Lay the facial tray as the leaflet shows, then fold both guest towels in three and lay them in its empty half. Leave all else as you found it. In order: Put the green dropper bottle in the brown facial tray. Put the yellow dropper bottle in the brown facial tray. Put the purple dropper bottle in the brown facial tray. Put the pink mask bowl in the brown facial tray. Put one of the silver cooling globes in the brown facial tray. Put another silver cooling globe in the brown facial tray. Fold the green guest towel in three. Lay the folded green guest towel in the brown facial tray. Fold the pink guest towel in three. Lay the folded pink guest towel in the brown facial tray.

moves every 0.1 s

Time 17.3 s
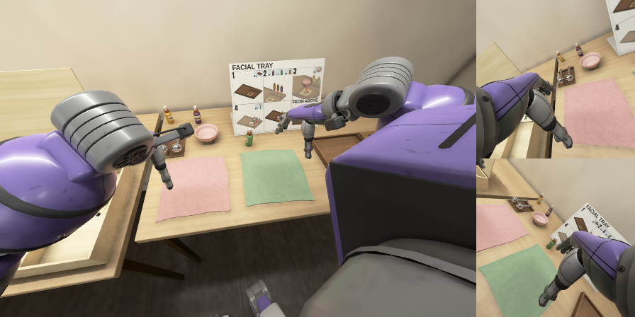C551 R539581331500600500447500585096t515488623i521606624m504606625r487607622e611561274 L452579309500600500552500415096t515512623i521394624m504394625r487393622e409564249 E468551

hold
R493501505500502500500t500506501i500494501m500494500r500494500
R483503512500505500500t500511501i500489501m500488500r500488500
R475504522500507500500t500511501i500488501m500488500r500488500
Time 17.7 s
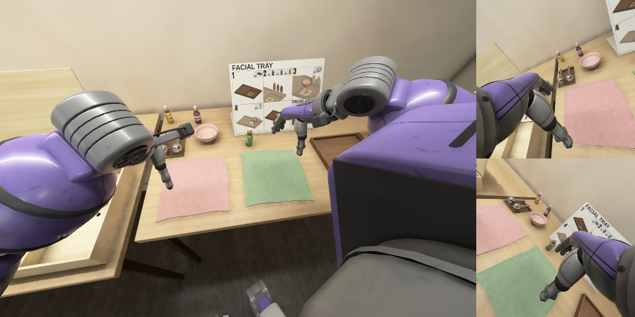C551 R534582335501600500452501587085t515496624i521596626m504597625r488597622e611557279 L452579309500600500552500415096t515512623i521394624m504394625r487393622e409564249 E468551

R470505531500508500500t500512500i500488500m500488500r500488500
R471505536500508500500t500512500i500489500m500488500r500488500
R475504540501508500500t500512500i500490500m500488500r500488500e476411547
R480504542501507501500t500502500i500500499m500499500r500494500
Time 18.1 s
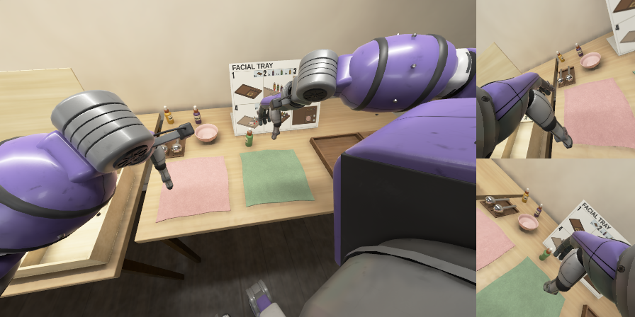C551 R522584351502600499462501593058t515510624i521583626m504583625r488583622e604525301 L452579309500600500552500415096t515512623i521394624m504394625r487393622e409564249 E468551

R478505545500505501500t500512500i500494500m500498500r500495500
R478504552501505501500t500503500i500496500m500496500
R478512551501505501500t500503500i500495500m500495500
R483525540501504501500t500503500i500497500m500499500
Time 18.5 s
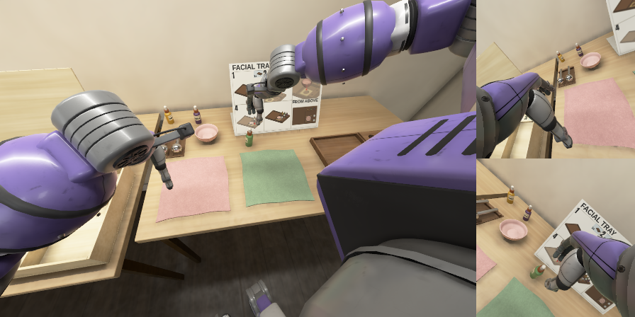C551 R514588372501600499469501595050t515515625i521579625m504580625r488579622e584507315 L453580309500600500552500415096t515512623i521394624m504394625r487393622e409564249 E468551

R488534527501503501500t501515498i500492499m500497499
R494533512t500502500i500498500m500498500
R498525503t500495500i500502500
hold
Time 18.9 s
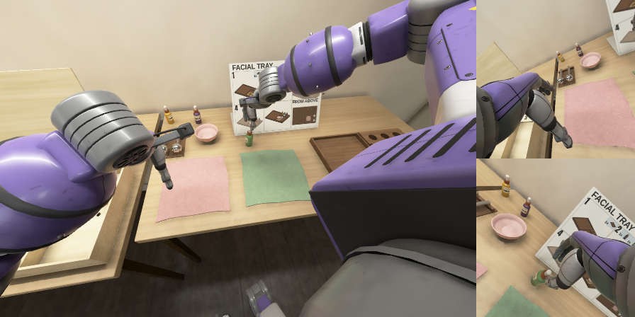C551 R511600377501600500471501596043t515520624i521576625m504578625r488579622e574511321 L452579309500600500552500415096t515512623i521394624m504394625r487393622e409564249 E468551

R500503499
hold
hold
R500511500
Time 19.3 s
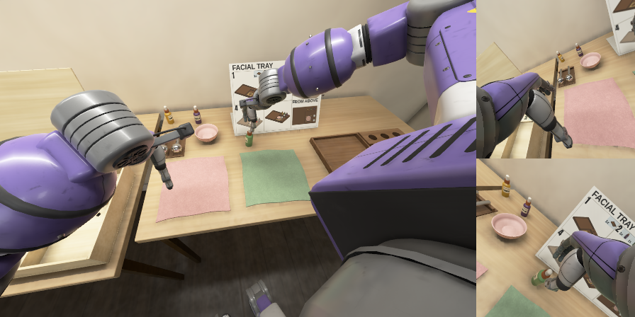C551 R511600377501600500471500596048t515515624i521578625m504578625r488579622e574511321 L452579309500600500552500415096t515512623i521394624m504394625r487393622e409564249 E468551

R500521501
R500527501
R500529500
R500528500
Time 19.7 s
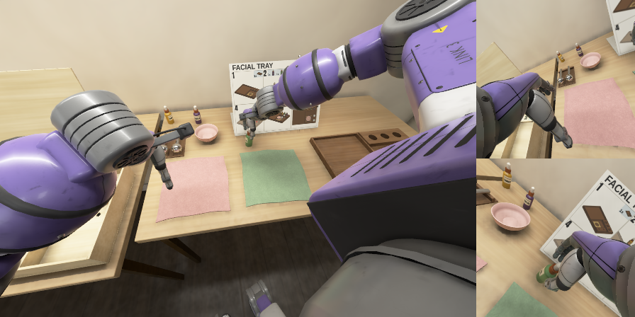C551 R511613377501600500471500596048t515515624i521578625m504578625r488579622e571517324 L452579309500600500552500415096t515512623i521394624m504394625r487393622e409564249 E468551

R499523500t500503500i500497500m500497500r500497500
R500514500t500509500i500492500m500491500r500491500
R501507500t500512500i500488500m500488500r500488500
Rt500511500i500489500m500488500r500488500
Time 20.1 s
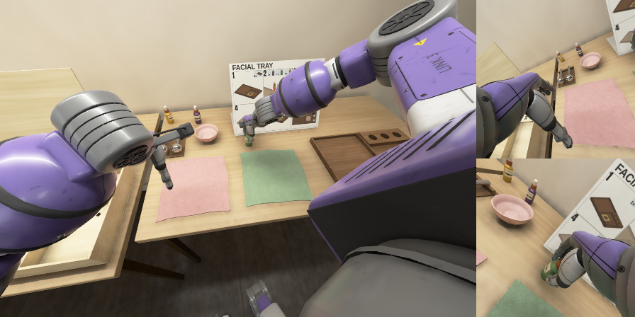C551 R511618377501600500471500596029t515525624i521568625m504568626r488569622e569521325 L452579309500600500552500415096t515512623i521394624m504394625r487393622e409564249 E468551

R500500500t500509500m500495500r500494500
Rt500500499i500499500m500499499r500494500
Rt500506498i500497499m500498498
R500501500t501513496i500494498m500495498
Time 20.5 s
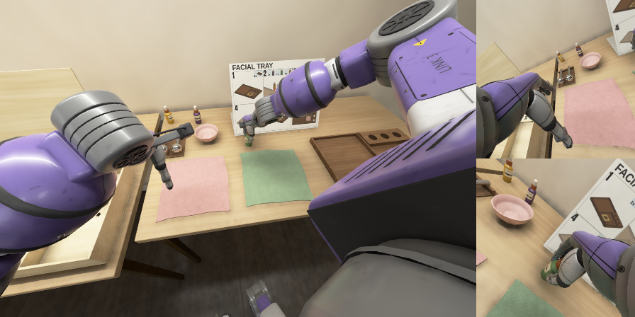C551 R511618377501600500471500596026t515525624i521566625m504567625r488562622e569521325 L452580309500600500552500415096t515512623i521394624m504394625r487393622e409564249 E468551

Rt501518495i499492497m500494498
R500498500t501514497i499493498m500495499
R500490500t501511498i500494499
R500479500
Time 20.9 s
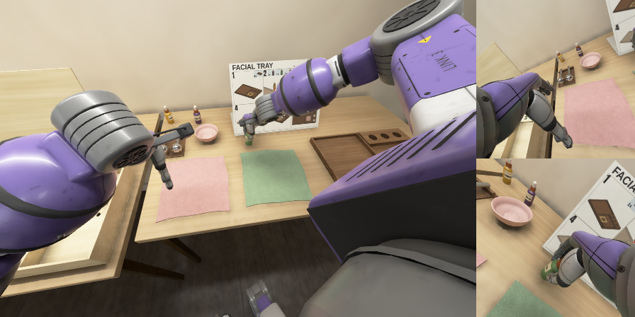C551 R511617377500600500471500596025t515527624i521566625m503567626r488561622e569520325 L452580309500600500552500415096t515512623i521394624m504394625r487393622e409564249 E468551

R501467500
R501459500i499493498m501494498
R499464500499500500500t501513497i499492498
R499475500t501515496i499491498m501493498
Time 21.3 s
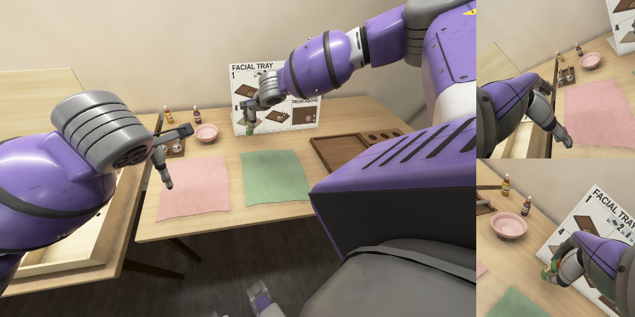C551 R511600377500600500471500596025t516527624i521566625m504567626r488561622e573512322 L452579309500600500552500415096t515512623i521394624m504394625r487393622e409564249 E468551

R500487500t501516495i499491497
R500496500
hold
hold
B500500499
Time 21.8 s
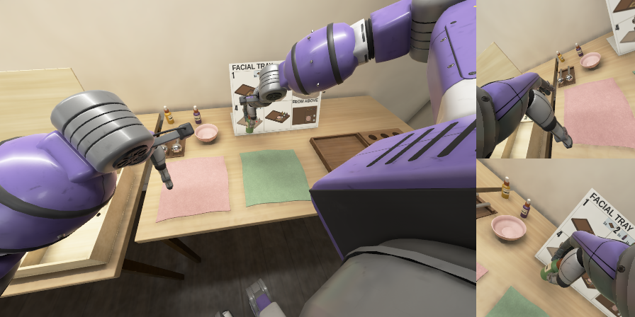C551 R511598377500600499471501596025t516527624i521566625m504567626r488561622e574510321 L452580309500600500552500415096t515512623i521394624m504394625r487393622e409564249 E468551

B504497493
B511490480
B518483466
B525477453
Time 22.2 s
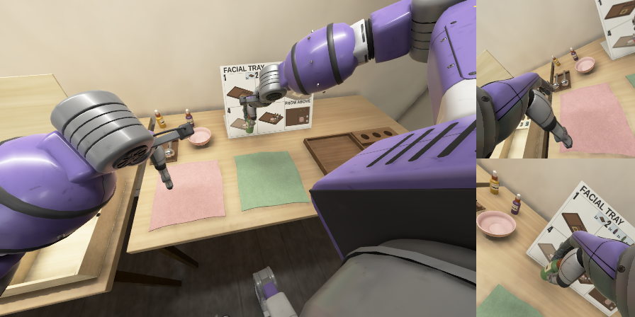C550 R511598377501600500471500596025t516527624i521566625m504567626r488561622e574510322 L453579309500600500552500415096t515512623i521394624m504394625r487393622e409564250 E468551

B530471442
B533468435
B536464429
B537463427
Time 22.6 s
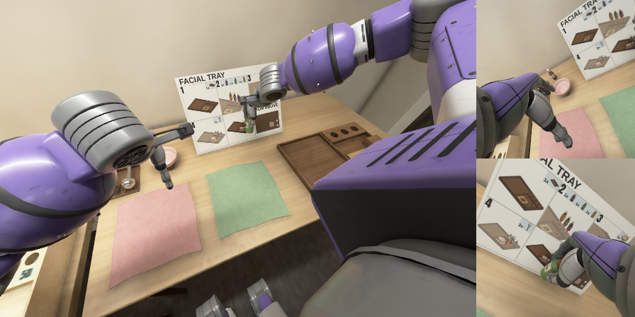C550 R512598377500600500471500596025t516527624i521566625m504567626r488561622e574510321 L453579309500600500552500415096t515512623i521394624m504394625r487393622e409564250 E468551

B536464429
B534467432
B531470439
B525475450
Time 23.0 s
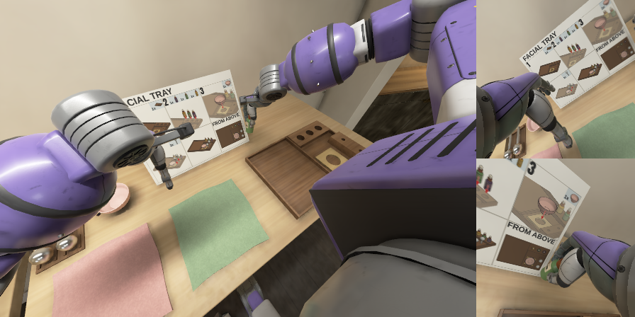C551 R511599377500600499471501596025t516527624i521566625m504567626r488561622e574510320 L452580308500600500552500415096t515512623i521394624m504394625r487393622e409564249 E468551

B520480460
B514488473
Rt500515496i500491498m500493497 B506495488
hold
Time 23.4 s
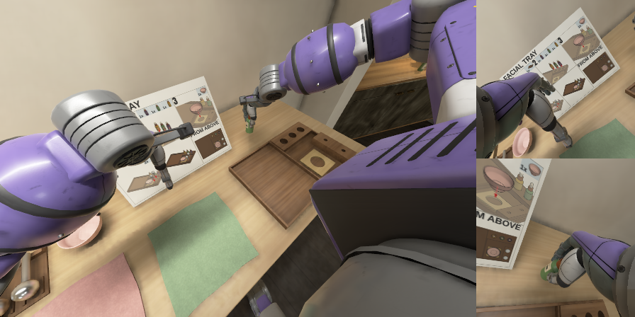C551 R511599377500600499471501596025t515527624i521566625m504567626r488561622e574510320 L452580308500600499552500415096t515512623i521394624m504394625r487393622e409563248 E468551

hold
hold
hold
hold
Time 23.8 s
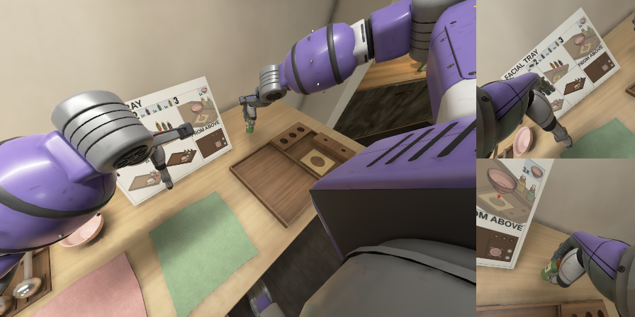C551 R511598377500600499471501596024t515527624i521566625m504567626r488561622e574510321 L452579309500600500552500415096t515512623i521394624m504394625r487393622e409564249 E468551

hold
hold
E505500
E526500
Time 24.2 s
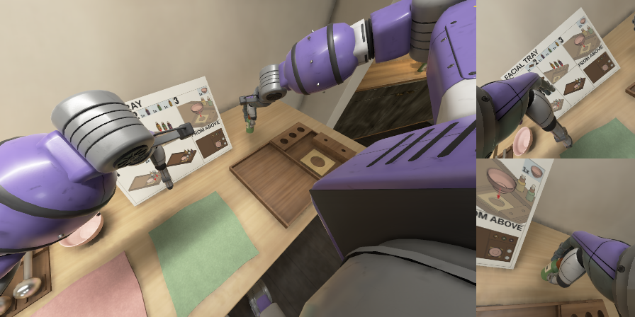C551 R511598377500600499471501596024t515527624i521566625m504567626r488561622e574510321 L453579309500600500552500415096t515512623i521394624m504394625r487393622e409564249 E468551

E558500
E589500
E606500
E605500
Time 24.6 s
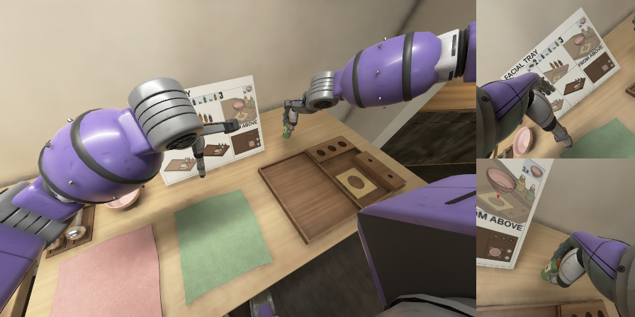C551 R556598366500600499502501600024t515527624i521566625m504567626r488561622e598510293 L479580319500600500523500403096t515512623i521394624m504394625r487393622e419564276 E486551

E583500
E549500
hold
hold
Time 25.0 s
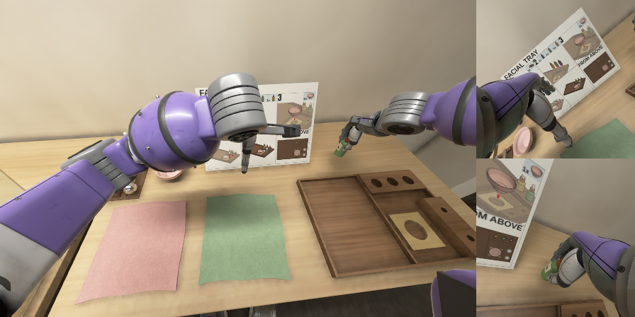C551 R591598345500600499530501595024t515527624i521566625m504567626r488561622e612510264 L504580321500600500496500400096t515512623i521394624m504394625r487393622e435564296 E502551

hold
hold
hold
hold
L489502505500497500500t500497501i500503501m500504500r500504500e488495500
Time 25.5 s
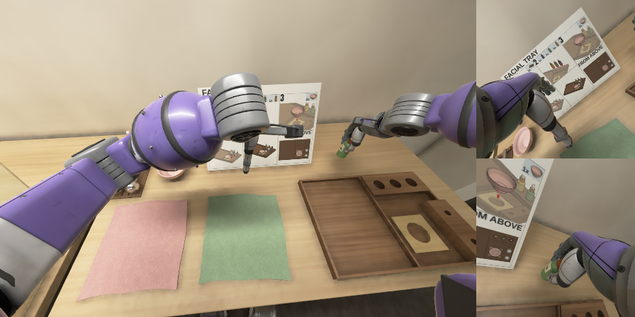C551 R593598344500600499531501595024t515527624i521566625m504567626r488561622e612510262 L505580321500600500495500400096t515512623i521394624m504394625r487393622e436564297 E503551

L477504511500494500500t500491501i500509501m500510500r500510500e474487499
L462506517500491500500t500488501i500511501m500512500r500512500e460477497
L452508521500488500500t500488500i500512500m500512500r500512500e453475492
L447509523500486500500t500489500i500511500m500512500r500512500e457485485
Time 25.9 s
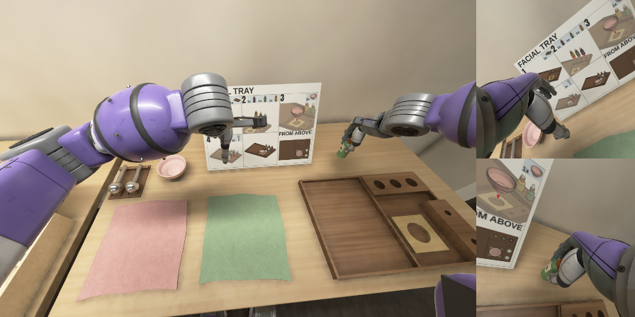C551 R593598344500600499531501595024t515527624i521566625m504567626r488561622e612510262 L487583330500600500510500401074t515498624i521409626m504408625r488408622e420555296 E503551

L447509523500485500500t500488500i500511500m500512500r500512500e464495482
L447509524500485500500t500488500i500511500m500511500r500511500e467498481
L445509524500486500500t500491500i500503500m500501500r500504500e470497480
L446508524500486500500t500501500i500501500m500501500r500501500e474496481
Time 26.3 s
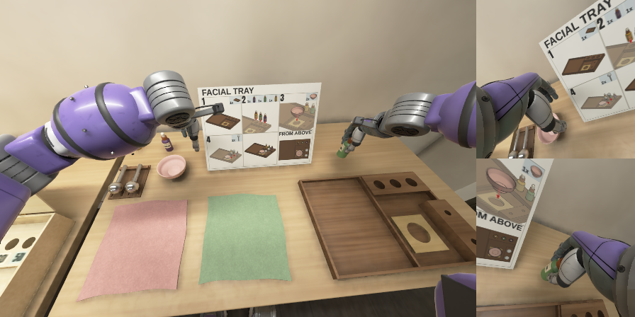C551 R593598344500600499531501595024t515527624i521566625m504567626r488561622e612510262 L464586340500600500532500405052t515485624i521419626m504418625r488419622e405553287 E503551

L447508524500486500500t500501500i500501500m500501500r500502500e479496483
L447509524500486500500t500490499i500508499m500505499r500502500e482496485
L446510524501485501500t500498500i500502500m500502500e485496487
L447510523501486501500t500494500i500504500m500503500
